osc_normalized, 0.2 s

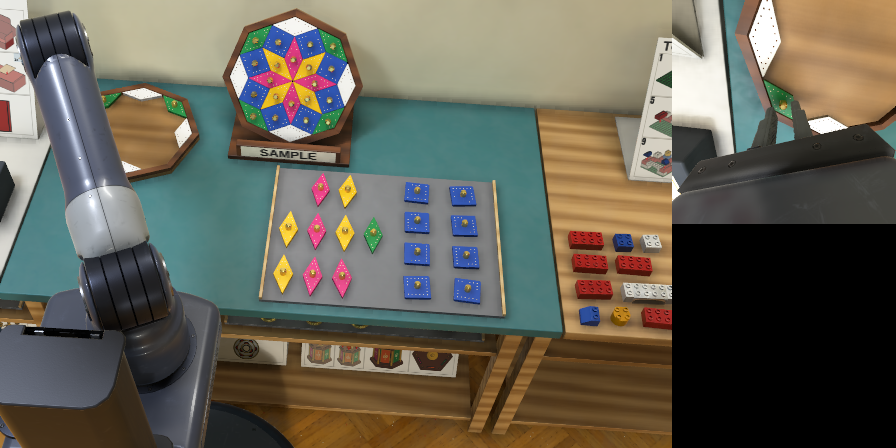R 580 243 50, 0 0 -100, 42 -91 0, 22. Base. Camera -560 -291 1296, 61 0 -79, 5 -100 4

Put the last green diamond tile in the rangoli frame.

[-0.030, -0.111, 0.073, -0.004, 0.002, -0.014, 0.54, 0.000, 0.000, 0.000]
